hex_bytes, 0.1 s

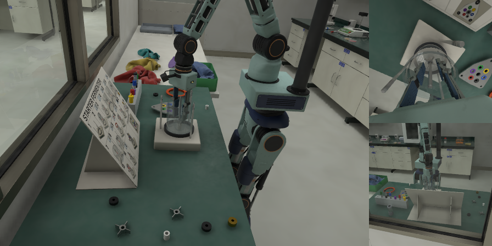R 21 524 982, 0 100 0, -74 0 68, 36. Base. Camera 642, 4 50 87, 100 -8 0

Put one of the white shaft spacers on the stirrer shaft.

80780A72F800800800BC5800800800
